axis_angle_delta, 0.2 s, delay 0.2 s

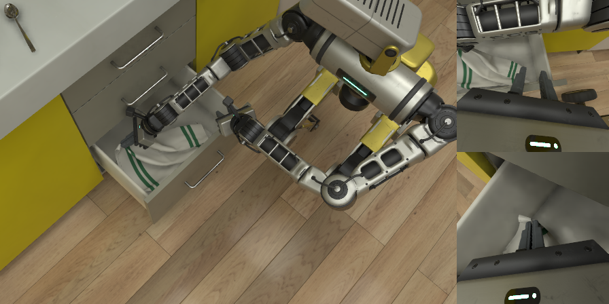R 519 -496 280, 62 -38 -69, -63 -77 -14, 2. L 265 -283 447, -25 -68 -69, -94 34 0, 28. Camera 829 137 1765, -33 -22 -92, -68 73 6

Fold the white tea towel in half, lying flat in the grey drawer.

right position: 0.4 -3.0 -4.8; rotation: -0.93 -0.36 0.02 2.3; gripper: 0.2
left position: 1.8 4.5 3.9; rotation: 0.15 0.87 -0.46 0.3
